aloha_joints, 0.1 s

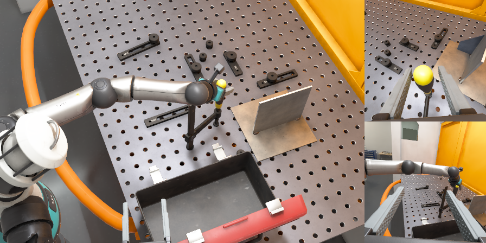R joints 24 40 32 126 -57 85 -19, 300 -168 1314, 29 96 -7, 96 -29 1, 80. L joints 90 14 -88 43 -136 72 70, 696 213 1121, 61 42 -67, 56 -83 -1, 50. Torso joints 325. Camera 206 -633 2441, 20 49 -85, 93 -37 0
[1.572, 0.249, -1.540, 0.759, -2.369, 1.257, 1.220, 0.63, 0.410, 0.704, 0.559, 2.201, -1.003, 1.487, -0.325, 1.00, 0.325]

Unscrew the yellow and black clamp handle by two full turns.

[1.556, 0.442, -1.510, 1.005, -2.300, 1.122, 1.028, 0.63, 0.411, 0.704, 0.559, 2.202, -1.003, 1.487, -0.324, 1.00, 0.325]
